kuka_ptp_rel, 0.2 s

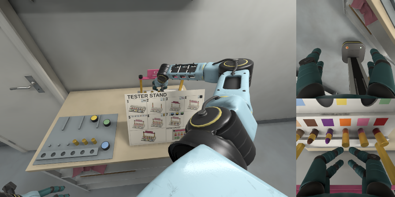R joints 43 91 -65 92 61 -50 -28, 457 -612 140, 35 -36 -86, 71 70 -1, 11, tips 18 -12 131, 19 15 131, -19 14 131, -19 -13 131. L joints 49 47 -67 119 -118 96 -24, 383 149 119, 0 0 -100, 0 -100 0, 112, tips 19 66 131, 19 -66 131, -19 -66 131, -19 66 131. Torso joints 813. Base. Head -50 45. Camera 105 -65 666, 45 -55 -70, -77 -64 0

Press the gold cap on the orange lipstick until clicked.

R: PTP_REL {A1 -0.25, A2 -0.27, A3 -0.17, A4 -0.14, A5 -0.37, A6 0.32, A7 0.38}
R: GRIP(3.7)
R: SET_thumb({thumb_x 0.0, thumb_y 4.1, thumb_z 0.0})
R: SET_index({index_x 0.0, index_y -2.2, index_z 0.0})
R: SET_middle({middle_x 0.0, middle_y -2.2, middle_z 0.0})
R: SET_ring({ring_x 0.0, ring_y 2.7, ring_z 0.0})
